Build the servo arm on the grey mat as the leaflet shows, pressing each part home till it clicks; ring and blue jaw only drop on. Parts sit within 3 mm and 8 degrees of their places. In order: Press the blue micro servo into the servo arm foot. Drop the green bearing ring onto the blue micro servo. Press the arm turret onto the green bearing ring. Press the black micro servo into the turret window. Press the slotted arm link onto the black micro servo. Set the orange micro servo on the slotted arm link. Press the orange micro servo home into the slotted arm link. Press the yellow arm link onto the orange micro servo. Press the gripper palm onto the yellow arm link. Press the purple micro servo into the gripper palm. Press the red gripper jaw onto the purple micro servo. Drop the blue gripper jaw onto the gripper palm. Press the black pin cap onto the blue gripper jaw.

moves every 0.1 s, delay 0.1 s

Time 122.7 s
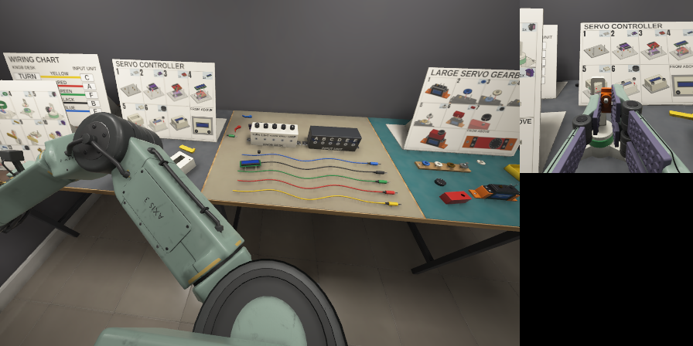C548 R364586352510503599599501489011e441549308

R498503513
R500502509
R501501505500500500500
hold
hold
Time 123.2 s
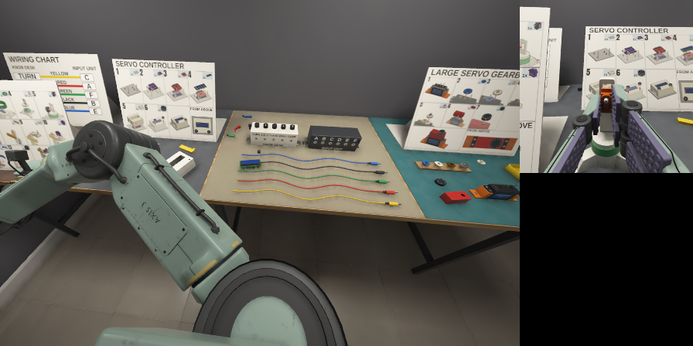C548 R362587357510500600600500490011e439552308

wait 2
R500500501
R501500503
R501500505
R501500506
R501500505
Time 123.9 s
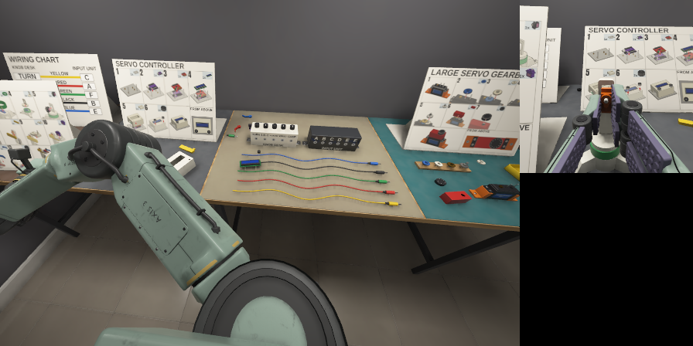C548 R363587358510500600600500490011e439552308

R501500505
R500500505
R500500506
R500500505
R501500506
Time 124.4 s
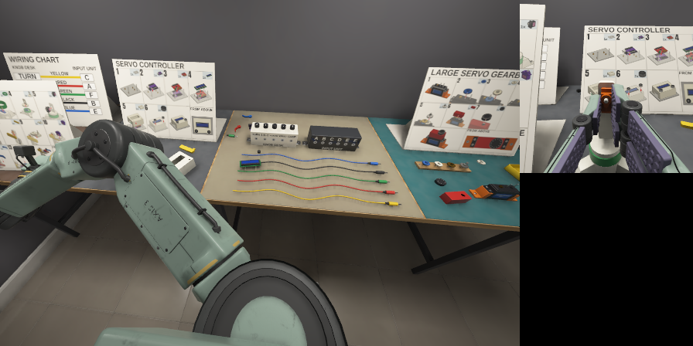C548 R363587361510500599599500490011e440552309

R501500505
R501500505
R501500506
R501500505
R500500503
